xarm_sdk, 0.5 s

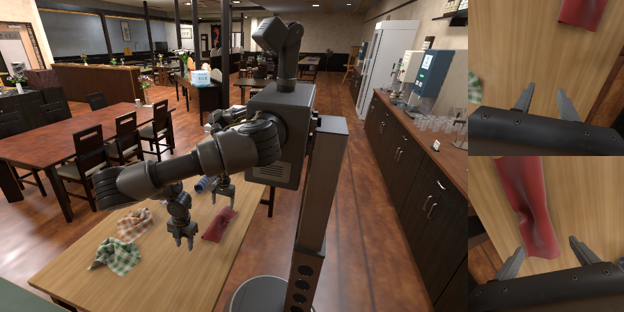R 321 -81 76, 3 3 -100, 100 -4 3, 88. L 355 236 98, 0 0 -100, -100 3 0, 44. Base. Camera -57 804 841, 30 -84 -45, -94 -34 0
right.set_servo_cartesian([320.8, -80.6, 76.1, 178.1, -2.0, 87.9])
right.set_gripper_position(680)
left.set_servo_cartesian([355.4, 236.1, 97.8, -179.9, 0.0, -91.7])
left.set_gripper_position(340)
base.move(0.0, 0.0, 0.0)

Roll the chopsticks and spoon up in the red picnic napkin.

right.set_servo_cartesian([317.5, -66.7, 73.0, 179.9, -0.2, 88.3])
left.set_servo_cartesian([355.3, 235.7, 97.8, -179.9, 0.0, -91.7])
